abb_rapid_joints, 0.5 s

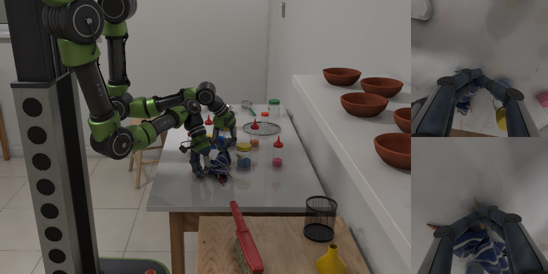R joints -54 7 90 -41 -103 -86, 383 70 16, 0 -1 -100, -67 74 -1, 0, tips 0 -8 144, 12 4 145, -12 8 145. L joints -1 -10 115 -7 -67 -162, 463 212 55, 0 -9 -100, 97 25 -2, 0, tips 0 4 142, 12 -3 144, -12 -6 145. Torso joints 618. Base. Camera 507 -1347 728, -7 93 -37, 100 7 -1
T_ROB_R: MoveAbsJ [-53.6,7.0,90.5,-40.7,-103.1,-86.1], vmax, fine, tool0;
T_ROB_R: g_MoveTo 0.0;
T_ROB_R: Set_thumb [0.0,-8.0,144.4];
T_ROB_R: Set_index [11.5,4.1,145.2];
T_ROB_R: Set_middle [-11.5,8.0,145.3];
T_ROB_L: MoveAbsJ [-1.3,-9.8,115.4,-6.6,-66.9,-161.8], vmax, fine, tool0;
T_ROB_L: g_MoveTo 0.0;
T_ROB_L: Set_thumb [0.0,3.8,142.2];
T_ROB_L: Set_index [11.5,-3.1,143.9];
T_ROB_L: Set_middle [-11.5,-5.6,145.3];
Set_torso [617.8];
Set_base [0.0,0.0,0.0];

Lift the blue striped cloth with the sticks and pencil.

T_ROB_R: MoveAbsJ [-53.5,7.0,90.0,-40.6,-102.9,-85.9], vmax, fine, tool0;
T_ROB_R: Set_thumb [0.0,-5.2,143.6];
T_ROB_R: Set_index [11.5,3.3,145.0];
T_ROB_R: Set_middle [-11.5,4.6,145.0];
T_ROB_L: Set_thumb [0.0,-1.2,139.9];
T_ROB_L: Set_index [11.5,0.2,142.6];
T_ROB_L: Set_middle [-11.5,1.1,142.3];
Set_base [0.0,-0.1,0.0];
